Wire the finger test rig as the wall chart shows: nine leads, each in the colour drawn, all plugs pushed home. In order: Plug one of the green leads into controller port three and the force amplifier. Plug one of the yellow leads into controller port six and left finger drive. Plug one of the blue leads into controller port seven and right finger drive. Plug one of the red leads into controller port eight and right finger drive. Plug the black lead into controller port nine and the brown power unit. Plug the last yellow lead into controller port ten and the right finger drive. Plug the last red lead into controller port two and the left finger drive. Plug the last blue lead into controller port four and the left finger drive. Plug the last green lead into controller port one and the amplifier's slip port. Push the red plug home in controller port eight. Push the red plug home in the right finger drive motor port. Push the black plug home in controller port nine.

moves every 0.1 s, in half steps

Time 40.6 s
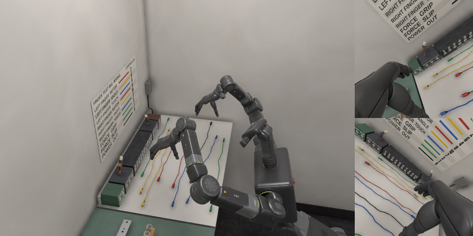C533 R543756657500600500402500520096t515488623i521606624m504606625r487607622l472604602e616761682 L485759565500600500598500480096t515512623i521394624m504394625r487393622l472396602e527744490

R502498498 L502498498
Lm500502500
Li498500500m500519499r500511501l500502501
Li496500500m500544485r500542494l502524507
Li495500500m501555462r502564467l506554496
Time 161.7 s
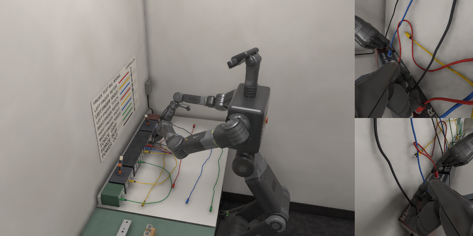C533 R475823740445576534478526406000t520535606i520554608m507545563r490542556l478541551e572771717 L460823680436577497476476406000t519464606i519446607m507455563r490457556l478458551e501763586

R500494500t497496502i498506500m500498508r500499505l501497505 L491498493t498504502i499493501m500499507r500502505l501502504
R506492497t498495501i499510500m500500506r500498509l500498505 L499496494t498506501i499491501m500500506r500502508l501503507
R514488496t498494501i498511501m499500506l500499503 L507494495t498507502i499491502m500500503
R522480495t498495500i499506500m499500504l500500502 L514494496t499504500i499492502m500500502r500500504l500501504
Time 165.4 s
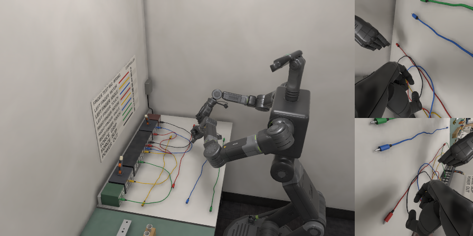C533 R537811725445576534477526406009t517530606i518564608m506543574r490540566l479539560e639771712 L523811666436577496477476406008t518469606i518436608m507457574r490460566l478461559e546763568

hold
hold
R504496498500502500500 L501498496500498500500
R504498499500506500500 L501498490500496500500
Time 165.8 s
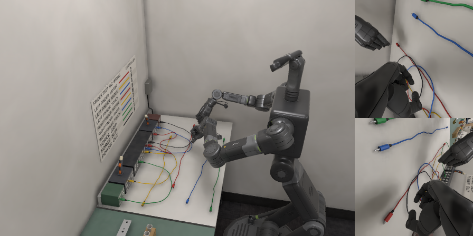C533 R537811725445576535476526406009t517530606i518564608m506543574r490540566l479539560e639771712 L523811665436577496477476406008t518469606i518436608m507457574r490460566l478461559e546763568

R508502503498514500500 L500500482502490502500
R511504507498522500500 L498502472504484503500
R515504508496528499500 L499506462507478507500
R513502508495530495500 L498504456507474509500
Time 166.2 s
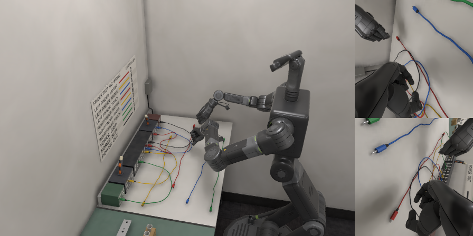C533 R539812727452578541462524410009t517530606i518564608m506543574r490540566l479539560e642772712 L522812660434575491489478403007t518469606i518436608m507457574r490460566l478461559e547765564

R515504510495530491500 L498506452507472511500
R512502513494530487500 L498506454509470511500
R514502512494532485500 L498508454510470513500
R511502511496532482500 L498506454510472513500
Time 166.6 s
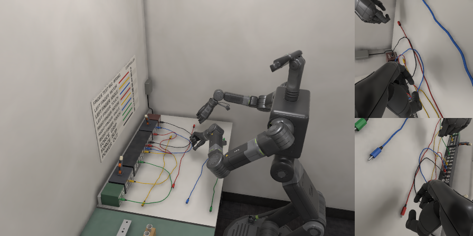C533 R542813730469583546446524419009t517530606i518564608m506543574r490540566l479539560e642772712 L522813650431571482511485402007t518469606i518436608m507457574r490460566l478461559e550771558

R513504510496532482500 L498506452510472513500
R513504510498530482500 L498506452512472513500
R511504511500530484500 L498508454512472513500
R511504509500530486500 L496508454512472513500
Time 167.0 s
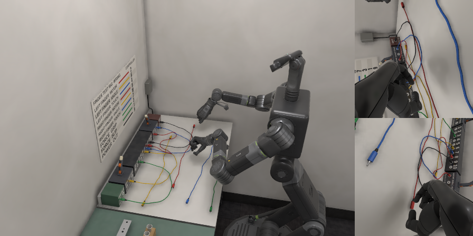C533 R545815733489586549434531432009t517530606i518564608m506543574r490540566l479539560e639771712 L521814641430567474530494405007t518469606i518436608m507457574r490460566l478461559e554777553

R513504510503530490500 L496506454509472511500e514516482
R513504510505530493500 L496504452511472507500
R515506510507530495500 L496504454509472505500
R515506510508530499500 L496506452508472503500
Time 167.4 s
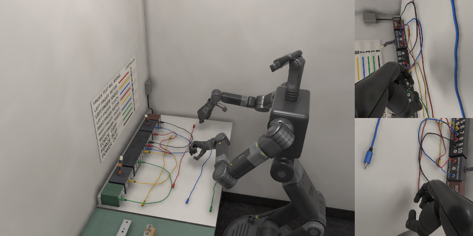C533 R549816736504585553422536448009t517530606i518564608m506543574r490540566l479539560e639772711 L520816632433566465548502412007t518469606i518436608m507457574r490460566l478461559e557780549

R515504510509530505500 L496506454508472501500
R515504510511530509500 L494504454508472499500
R515506510514530512500 L494504454507472495500
R517506510514530516500 L494504452505472493500
